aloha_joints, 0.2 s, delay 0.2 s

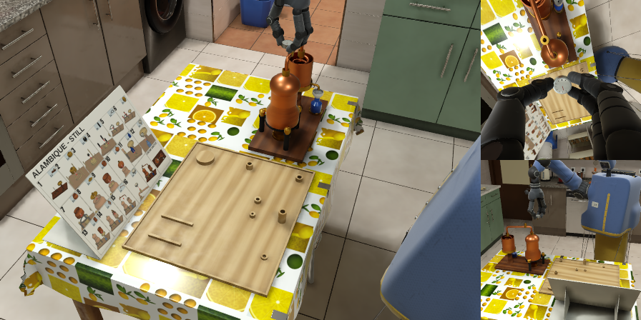R joints 141 27 -127 103 -71 41 -23, 733 -162 401, -1 1 -100, -100 -2 1, 22, tips 0 -23 176, 15 21 178, -15 23 178. Torso joints 580. Base. Camera -27 792 1046, 52 -53 -67, -71 -71 0
[2.459, 0.478, -2.211, 1.795, -1.239, 0.716, -0.407, 0.15, 0.000, -0.023, 0.176, 0.015, 0.021, 0.178, -0.015, 0.023, 0.178, 0.580, 0.000, 0.000, 0.000]

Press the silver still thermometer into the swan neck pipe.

[2.474, 0.492, -2.313, 1.723, -1.232, 0.725, -0.711, 0.05, 0.000, -0.003, 0.168, 0.015, 0.007, 0.173, -0.015, 0.006, 0.172, 0.581, 0.000, 0.000, 0.000]
